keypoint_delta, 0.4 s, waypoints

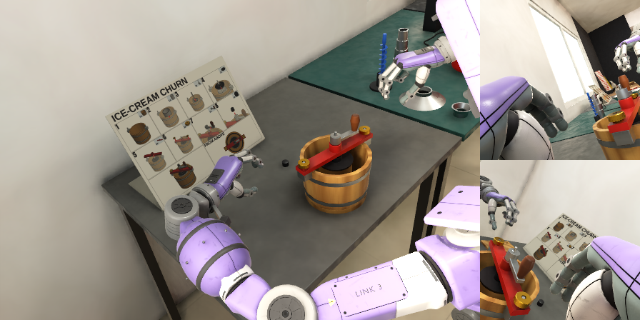R 313 548 900, -42 91 -8, -91 -41 11, 32, tips 14 23 125, 24 70 125, 6 70 126, -10 40 66. L -54 614 725, 55 67 51, -24 71 -67, 44, tips 15 -18 124, 23 -76 125, 7 -76 125, -10 -40 66. Base. Camera 1557, -9 61 79, 99 14 0

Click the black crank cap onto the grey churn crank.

R540524515479494495476480500t500499500i500500500r500500500 L500500500t501500500i500500500m500500500r500500499 B500500500
